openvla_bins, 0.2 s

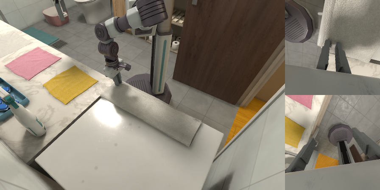R -466 -480 992, 0 63 77, -18 -76 62, 104. L -131 -59 933, 11 69 72, -53 65 -54, 16. Camera 1540, 0 -64 -77

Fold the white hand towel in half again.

128 128 128 128 128 128 255 127 131 127 128 129 128 27
